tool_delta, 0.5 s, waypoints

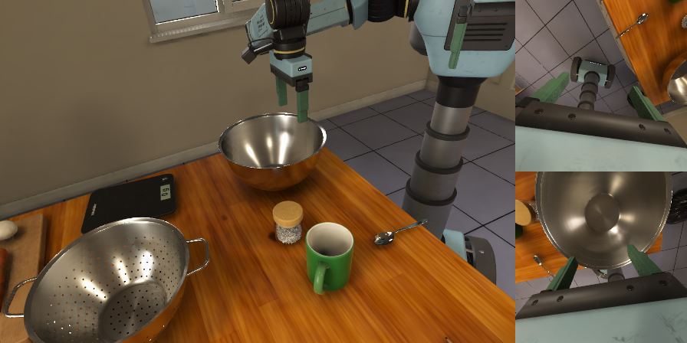R 45 317 677, 0 100 1, -36 0 93, 91. L 376 203 538, 0 100 0, -93 0 38, 110. Camera 511, -6 58 81, 99 11 0

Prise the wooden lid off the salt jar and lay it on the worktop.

R524457499500500552495 L486488500500500500500
